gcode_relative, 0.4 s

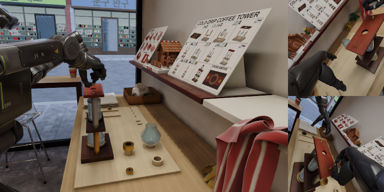R 436 -17 1110, 11 30 -95, 33 89 32, 2, tips 18 34 106, 18 58 108, 6 43 68, -10 42 60, -21 40 55. L 361 253 1092, 0 0 -100, -99 17 0, 95, tips 15 8 124, 23 -101 126, 6 -102 125, -10 -40 66, -22 -39 59. Base. Camera 642 -770 1281, 0 96 -27, 100 1 2

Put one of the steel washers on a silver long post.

T1 G91 G1 X0.1 Y-0.1 Z-16.1 A0.0 B0.0 C0.0 S0.3
T2 G91 G1 X0.5 Y-0.3 Z0.0 A0.0 B0.0 C0.0 S95.4
